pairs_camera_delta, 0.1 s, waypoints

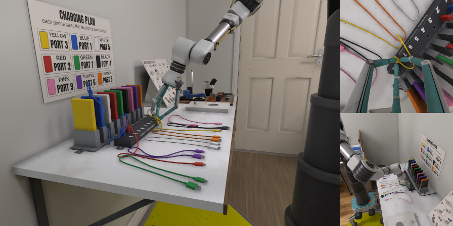R -48 19 917, -36 90 26, -91 -40 11, 12, tips 0 -5 200, 11 13 200, -13 8 199. Base. Camera 286, -2 -97 -25

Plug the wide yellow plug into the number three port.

position x=-8 y=-2 z=+6 rotation rx=-4.2 ry=-0.6 rz=+4.2 grip=+1 thumb thumb_x=+0 thumb_y=+11 thumb_z=-7 index index_x=-13 index_y=+3 index_z=-6 middle middle_x=+0 middle_y=+0 middle_z=+0 | base forward=+0 left=+0 turn_left=+0.0
